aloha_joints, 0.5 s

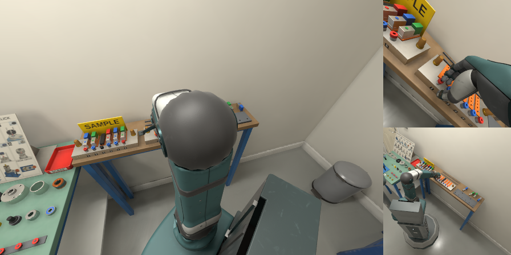R joints 30 -5 136 10 0, 428 -198 63, 3 -1 -100, 86 -51 3, 24, tips 15 27 124, 23 65 124, 7 67 125. Torso joints 544. Base. Head -53 44. Camera -13 108 600, 43 -57 -69, -80 -60 0
[0.531, -0.095, 2.375, 0.183, 0.009, 0.25, 0.015, 0.027, 0.124, 0.023, 0.065, 0.124, 0.007, 0.067, 0.125, 0.544, 0.000, 0.000, 0.000, -0.924, 0.768]

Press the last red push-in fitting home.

[0.525, -0.080, 2.320, 0.254, -0.002, 0.28, 0.015, 0.026, 0.124, 0.025, 0.071, 0.127, 0.007, 0.068, 0.125, 0.543, 0.000, 0.000, 0.000, -0.923, 0.767]
